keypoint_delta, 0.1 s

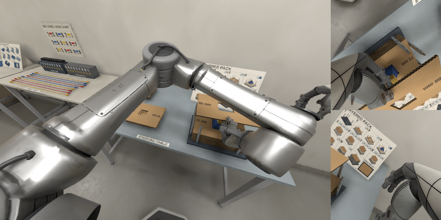R 547 292 319, 1 100 8, 33 -8 94, 56, tips 13 15 134, 26 87 135, 7 87 135, -11 43 71. L 259 344 313, 29 5 96, 3 -100 5, 2, tips 16 -38 134, 25 -56 134, 7 -55 134, -11 -47 60. Base. Head 14 41. Camera 554, 0 66 75, 100 0 0

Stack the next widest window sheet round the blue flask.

R499500500500500496502499505t500500500i500500500m500499500r500500500 L506500498501504499502495500t499478491i498507498m499505498r500500500 B500500500 E499500
